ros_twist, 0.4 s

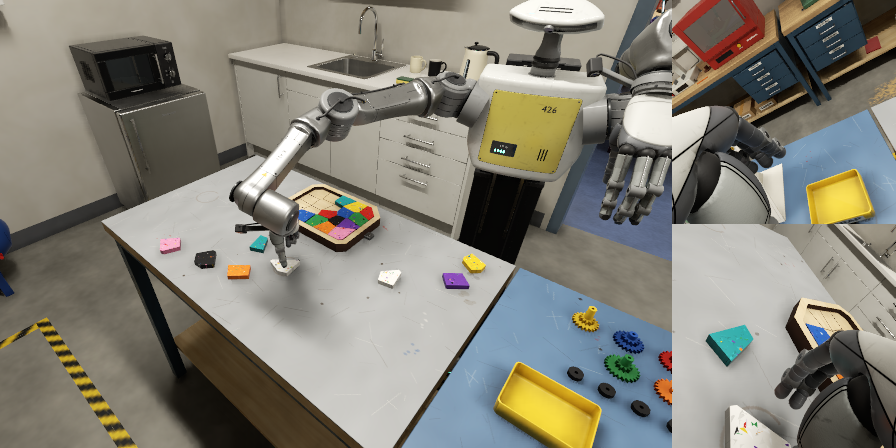R 630 -506 907, -3 -1 -100, -90 -44 3, 60, tips 12 13 134, 26 89 135, 7 89 135, -11 43 71. L 616 117 1239, 0 0 -100, -100 0 0, 104, tips 9 10 133, 25 -112 135, 7 -113 135, -11 -113 131. Base. Camera 1261 -59 1543, -74 -34 -58, -42 91 0

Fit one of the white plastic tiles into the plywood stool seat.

right_twist: {linear: {x: 0.009, y: 0.002, z: -0.026}, angular: {x: 0.00, y: 0.00, z: -0.12}}
right_gripper: {position: 0.060}
right_thumb: {thumb_x: 0.000, thumb_y: 0.000, thumb_z: 0.000}
right_index: {index_x: 0.000, index_y: 0.000, index_z: 0.000}
right_middle: {middle_x: 0.000, middle_y: 0.000, middle_z: 0.000}
right_ring: {ring_x: 0.000, ring_y: 0.000, ring_z: 0.000}
left_twist: {linear: {x: -0.001, y: 0.000, z: 0.001}, angular: {x: 0.00, y: 0.00, z: 0.00}}
left_gripper: {position: 0.104}
left_thumb: {thumb_x: 0.000, thumb_y: 0.000, thumb_z: 0.000}
left_index: {index_x: 0.000, index_y: 0.000, index_z: 0.000}
left_middle: {middle_x: 0.000, middle_y: 0.000, middle_z: 0.000}
left_ring: {ring_x: 0.000, ring_y: 0.000, ring_z: 0.000}
cmd_vel: {linear: {x: 0.000, y: 0.000}, angular: {z: 0.000}}
